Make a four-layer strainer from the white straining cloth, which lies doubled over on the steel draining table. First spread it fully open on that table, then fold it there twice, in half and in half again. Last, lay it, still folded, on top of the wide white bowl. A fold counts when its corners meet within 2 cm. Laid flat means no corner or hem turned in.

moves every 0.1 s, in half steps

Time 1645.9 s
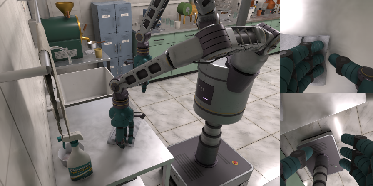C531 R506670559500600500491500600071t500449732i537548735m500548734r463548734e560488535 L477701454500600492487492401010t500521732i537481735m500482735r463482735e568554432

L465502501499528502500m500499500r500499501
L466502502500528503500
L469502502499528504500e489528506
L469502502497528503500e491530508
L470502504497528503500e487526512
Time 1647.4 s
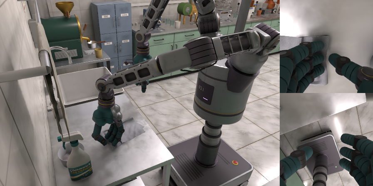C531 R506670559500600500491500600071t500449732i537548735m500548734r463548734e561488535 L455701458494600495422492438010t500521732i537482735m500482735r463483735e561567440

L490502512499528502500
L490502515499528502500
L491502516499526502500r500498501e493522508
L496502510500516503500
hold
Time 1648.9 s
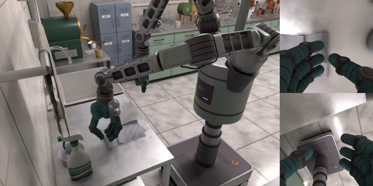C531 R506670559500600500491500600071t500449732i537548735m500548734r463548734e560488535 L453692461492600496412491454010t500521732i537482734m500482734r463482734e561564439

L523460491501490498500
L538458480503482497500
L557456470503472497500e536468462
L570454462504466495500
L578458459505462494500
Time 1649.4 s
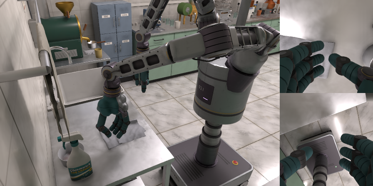C531 R506670559500600500491500600071t500449732i537548735m500548734r463548734e560488535 L466682454493600496424492435010t500521732i537482734m500482734r463482734e570552431

L579460458505462494500
L581466459505462494500
L579468460507462492500
L581470459507460492500e549476465
L579472460507460492500e550478467
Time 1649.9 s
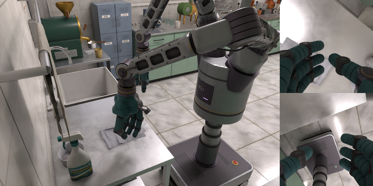C531 R506670559500600500491500600071t500449732i537548735m500548734r463548734e560488535 L486674443496600498451497413010t500521732i537482734m500482734r463482734e585539420

L579478460505462494500e549476471
L581482462504462493500e548476475
L581486462502462494500
L580488463501464496500
L580488466503464497500
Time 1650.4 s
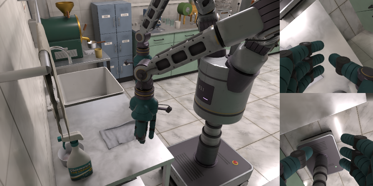C531 R506670559500600500491500600071t500449732i537548735m500548734r463548734e560488535 L507671433498600499484499401010t500521732i537482734m500482734r463482734e601528413

L579486467503464497500
L581488464501462496500
L581490464501462496500
L581490467503464497500e553474491
L581490467501464498500e553478491
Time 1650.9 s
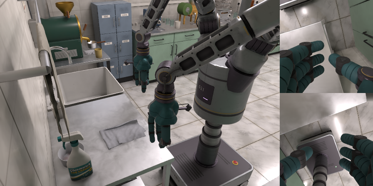C531 R506670559500600500491500600071t500449732i537548735m500548734r463548734e560488534 L527669423499600500518500402010t500521732i537482734m500482734r463482734e617517411

L581490467500464497500
L581490467500464497500
L580492469501464498500
L583494469503464497500
L584494470501462496500
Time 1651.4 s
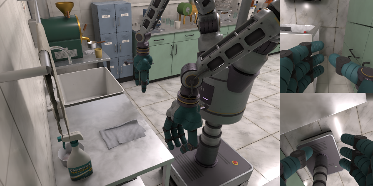C531 R506670559500600500491500600071t500449732i537548735m500548734r463548734e560488534 L549667414499600500550501413010t500521732i537482734m500482734r463482734e633507411

L582492470500464497500
L582494470500464497500
L579496473501466498500e544486504
L551496484501478498500
hold
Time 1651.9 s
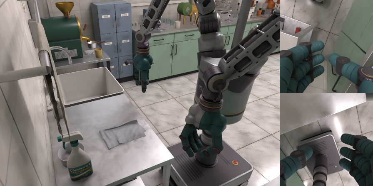C531 R506670559500600500491500600071t500449732i537548735m500548734r463548734e560488535 L566667407498600500571501430010t500521732i537482734m500482734r463482734e645500414

hold
L496498505
hold
hold
L502494504
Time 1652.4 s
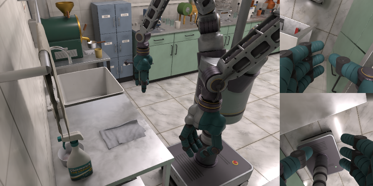C531 R506670559500600500491500600071t500449732i537548735m500548734r463548734e560488535 L566667407500600500571500430010t500521732i537482734m500482734r463482734e645500414

hold
hold
hold
hold
R494504455500492500500t500505500i500494500m500495500r500495500
R486510409503484500500t500511500i500488500m500489500r500489500
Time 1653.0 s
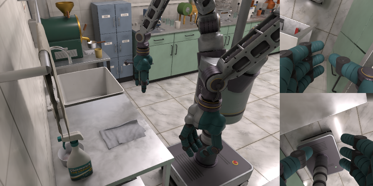C531 R505670556500600500489500599069t500450732i537547735m500548734r463548734e561489533 L566667408500600500571500430010t500521732i537482734m500482734r463482734e645500414

R483514385504482501500t500512500i500488500m500488500r500488500
R483516385504482501500t500512500i500488500m500488500r500488500 L503498500
R482518389503482503500t500512500i500488500m500488500r500488500e534554424
R482520392502480504500t500512500i500489500m500489500r500489500e531554431 L502494504
R484522393500480503500t500502500i500498500m500499500r500499500e523552443
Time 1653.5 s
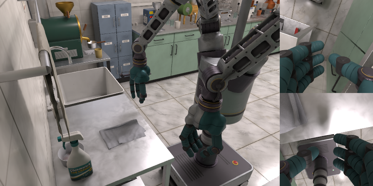C531 R500675526499600505473495596033t500468732i537528735m500529735r463529734e572502511 L566667407500600500571500430010t500521732i537482734m500482734r463482734e645499414

R481524396500482503500t500501500i500498500m500499500r500499500e515554452
R480526404499486502500t500501500e510554458
R482528411497488503500t500504499i500497499m500497499r500497499
R482528420497490503500t500502500i500498500m500498500r500498500
R482526429497490503500m500499500r500499500 L502496504
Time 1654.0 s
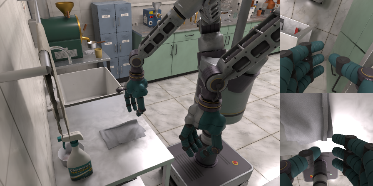C531 R495683500498600508461492592028t500471731i537526734m500527734r463527734e576517499 L566667407500600500571500430010t500521732i537482734m500482734r463482734e645499414

R482526442t500503499i500498500m500499500r500499500
R482528450495496503500t500499500i500499500m500501500r500501500
R483534459t500502500i500499500m500499500r500499500
R483538464t500501501i500501500m500498500
R484538470t500501500i500499500m500499500r500500501
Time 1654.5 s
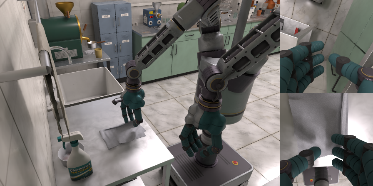C531 R491692487498600508457492590026t500472732i537524735m500526734r463527734e574529494 L566667407500600500571500430010t500521732i537482734m500482734r463482734e645499414

R487534475t500503499i500498499m500498500r500498500
R491528486t500501500i500500499m500501500r500501500
R495520496t500500501i500501500m500499500r500498500
R499512502t500499501e495518496
R500508503e495516496
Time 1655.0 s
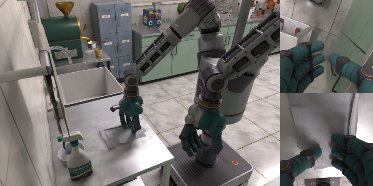C531 R489699482497600507458493590024t500473732i537524734m500525734r463526735e571536493 L566667407500600500571500430010t500521732i537482734m500482734r463482734e645499414

R500504503
R500502503
hold
hold
R499502507t500496500i500503500m500503500r500502500
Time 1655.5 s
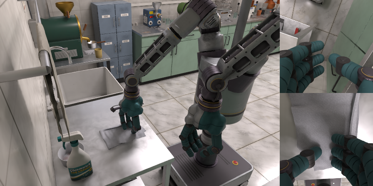C531 R489700482497600506457494590023t500473732i537525734m500525734r463525735e571536493 L566667407500600500571500430010t500521732i537482734m500482734r463482734e645500414

R498502509500500500500t500495500r500503500
R496502510t500492500i500505500m500505500r500505500
R496502510498500499500t500493501i500502500m500502500r500503500
R498500509t500490501i500504500m500504500r500504500
R498500509t500491501i500503500r500503500
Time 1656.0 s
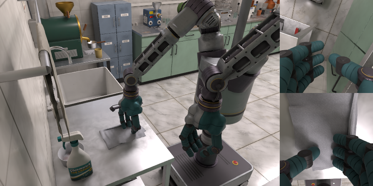C531 R488700484498600504457495590034t500468731i537529734m500529734r463530735e568535494 L566667407500600500571500430010t500521732i537482734m500482734r463482734e645500414

R498500509t500489501i500505500m500505500r500505500
R499500510t500491501i500504500
R501500508500500500500t500489501i500505500m500505500r500505500
R499502507t500490501i500505500m500505500r500504500
R498502509t500490501i500505500m500505500r500505500
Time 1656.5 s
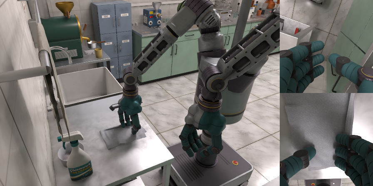C531 R487700485498600504457496590051t500457731i537536734m500536734r463536735e567534495 L566667407500600500571500430010t500521732i537482734m500482734r463482734e645500414

R498500509500500500500t500491501i500505500m500505500r500505500
R499502510t500492501i500504500m500504500r500505500
R499502510t500491501i500505500m500505500r500505500
R499500510
R499502510t500492501i500505500m500505500r500505500
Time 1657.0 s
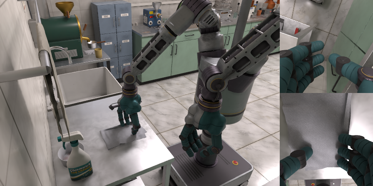C531 R487700486498600503457497590066t500449732i537542734m500543734r463543735e566533496 L566667407500600500571500430010t500521732i537482734m500482734r463482734e645500414

R501502508500500500500t500494501
R501502508t500493501i500507500m500505500r500506500
R498502509t500494501i500507500r500505500
R498502509500500500500t500493501i500510500m500505500r500507500
R499502510i500510501m500506501r500507500
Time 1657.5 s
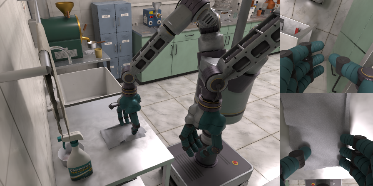C531 R486700487499600501457498590074t500445732i537547734m500547734r463548735e564532498 L566667407500600500571500430010t500521732i537482734m500482734r463482734e645500414

R498502511500500500500t500492501i500511501m500507501r500508500
R498502511t500491501i500512501m500509501r500508500
R496502510i500512501m500509500r500508500
R498504511498500499500t500489500i500514501m500510500r500509500
R498504511m500509500
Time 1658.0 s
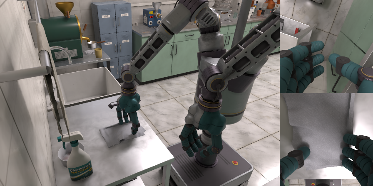C531 R486700489499600500457499590085t500442732i537555734m500555734r463556734e562532499 L566667407500600500571500430010t500521732i537482734m500482734r463482734e645500414

Ri500511501
R500504506t500496500i500505500m500503500
Rt500504499i500498500m500497500r500498500
Rt500508499i500495500m500495500r500496500
Rt500508499m500495500
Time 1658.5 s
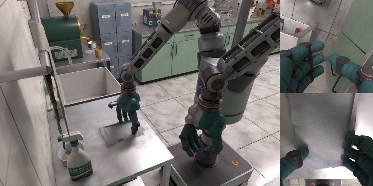C531 R485700489499600501457499590089t500441731i537557734m500558734r463558734e561532499 L566667407500600500571500430010t500521732i537482734m500482734r463482734e645500414

R500502506t500506500
Rt500505500i500497500m500496500r500497500
Rt500502500
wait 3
Rt500499501r500499501
R503498500
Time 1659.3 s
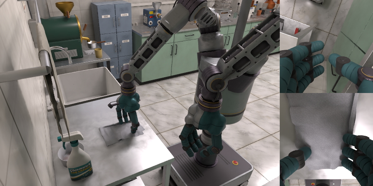C531 R485700490500600501457499590080t500446731i537553734m500554734r463555734e561532499 L566667407500600500571500430010t500521732i537482734m500482734r463482734e645500414

R504494498t500500501i500499500
R503494503t500504500i500497500m500497500r500497500
Rt500506499i500496500m500496500r500496499
R498496509t500506499r500496499
R498496509t500505500i500496500m500496500r500496500
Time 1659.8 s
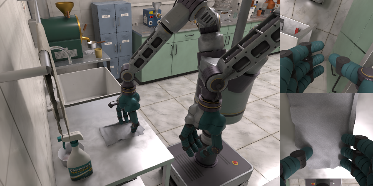C531 R485700490500600501457499590071t500451731i537549734m500550734r463551734e561531499 L566667407500600500571500430010t500521732i537482734m500482734r463482734e645499414

R498498509t500504500i500496500m500496500r500496500
R499498507t500504500m500496500r500496500
R499500507502502501500t500504500i500496500m500496500r500496500
R498500509504502501500t500504500i500496500m500496500r500496500
R499500507507500504500t500504500m500496500r500496500
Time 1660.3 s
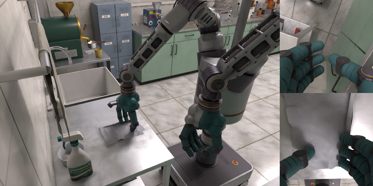C531 R484700491499600502458498591060t500456731i537544734m500544734r463545734e561532499 L566667407500600500571500430010t500521732i537482734m500482734r463482734e645499414

R499500504509498505500t500504500i500497500m500496500r500496500
R502502501509500505500t500504500i500497500
R500504503507500504500t500504500i500496500m500497500r500497500
R502506504507500504500t500504500m500497500r500497500
R500508506i500497500m500497500r500497500
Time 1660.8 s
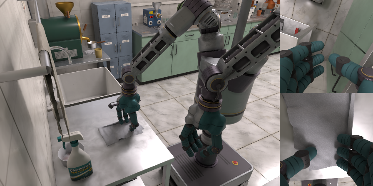C531 R484700491497600507458492590050t500461730i537539734m500539734r463540734e566535495 L566667407500600500571500430010t500521732i537482734m500482734r463482734e645500414

Rt500503500i500497500m500497500r500497500
Rt500500501i500496500m500497500r500497500
Rr500497501
Rt500498501i500501500m500501500r500501500 L500496503
Rt500501501i500499500m500499500r500499500
R500498503500500500500t500497501i500500501m500501500
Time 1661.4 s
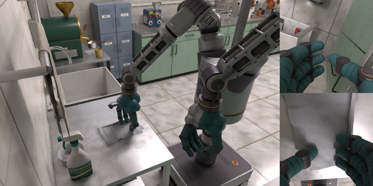C531 R484700491496600507458492590045t500463730i537536734m500537734r463537734e566535495 L566667407500600500571500430010t500521732i537482734m500482734r463482734e645500414

Rt500500501i500498500m500499500r500498500
Rt500503500i500497500m500497500r500497500
Ri500497499r500497500
Ri500497499m500497500r500497500
Rt500502500m500498500r500497500
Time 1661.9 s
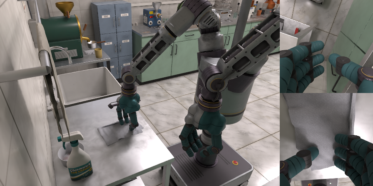C531 R484700491497600507457492590040t500466730i537533734m500534734r463534734e566535495 L566667407500600500571500430010t500521732i537482734m500482734r463482734e645499414

Rt500501500r500499500
Rt500500501i500499500
R499500507502500501500t500498501i500500501m500501500r500501500
R497504513t500497501i500502500m500502500r500502500
R495506515t500492501i500507500m500506500r500506500
R497504513t500496501i500503500m500502500r500502500
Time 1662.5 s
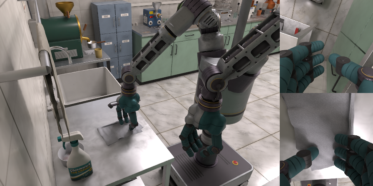C531 R484700492496600507457492590042t500465731i537534734m500535734r463535734e565534496 L566667407500600500571500430010t500521732i537482734m500482734r463482734e645499414

R498504511t500490502i500507501m500507501r500507501
R499506510t500493502i500503501m500502501r500502501
R498506511t500487501i500507500m500507500r500507500
R498506509500500500500t500491502i500501500m500501500r500501500
R498506509t500486501i500506500m500506500r500506500
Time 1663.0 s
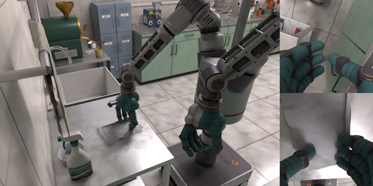C531 R483700494497600506457493590057t500457731i537541735m500541735r463541735e563533497 L566667407500600500571500430010t500521732i537482734m500482734r463482734e644500414

R501506508t500489502i500502500m500502500r500502500
R501506508500502500500t500484501i500507500m500507500r500507500
R501506508t500489501i500502500m500503500r500503500
R499506510500500500500t500485501i500507500m500507500r500507500
R499506507t500489501i500504500m500503500r500503500
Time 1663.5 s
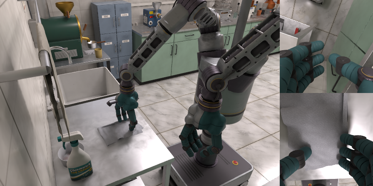C531 R482700495498600504458496590074t500446731i537547735m500547735r463547735e560532500 L566667407500600500571500430010t500521732i537482734m500482734r463482734e645500414

R501506508t500487501i500507500m500506500r500506500
R502506507502500501500i500506500m500505500r500505500
Ri500507500m500506500r500505500
R502506504t500493501i500502500m500505500r500505500
R502506504503500500500t500497501i500499500m500499500r500501500
